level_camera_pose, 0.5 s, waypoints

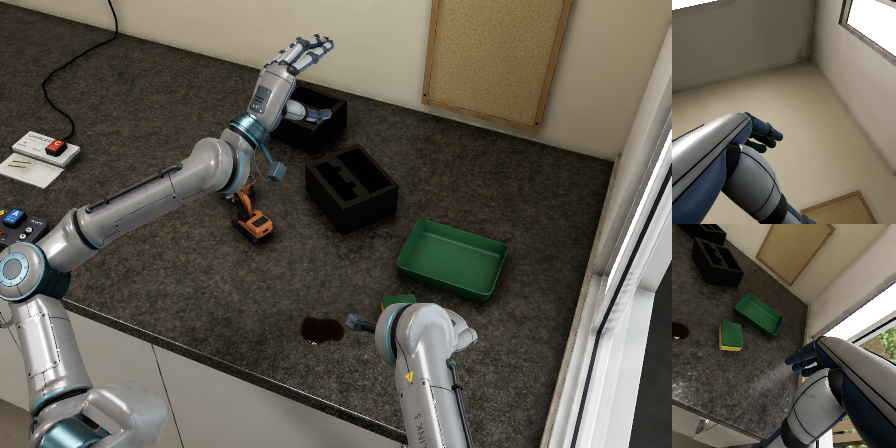R 139 900 602, 0 100 0, 53 0 85, 93, tips 15 -10 122, 21 103 119, 4 105 123, -13 105 119, -28 101 98. L -15 668 972, 76 22 61, -3 95 -30, 93, tips 15 10 122, 21 -103 119, 4 -105 123, -13 -106 119, -28 -102 98. Camera 2057, 0 72 70, 100 0 0
R535725400500600500553500585093t500500500i500500500m500500500r500500500l500500500 L496667493576522561497595470093t500500500i500500500m500500500r500500500l500500500

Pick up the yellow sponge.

L512678482588535531467594487093
